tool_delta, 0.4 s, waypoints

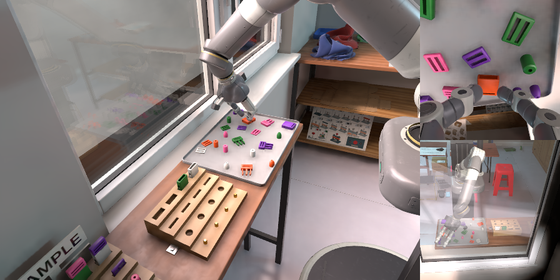R 88 508 910, 33 91 27, -64 0 77, 19, tips 0 -22 176, 30 124 157, 0 20 178, -30 125 157. Camera 552, -5 56 83, 100 8 0

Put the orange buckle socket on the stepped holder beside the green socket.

R503500506500501501500t500501500i500500500m500499500r500499501
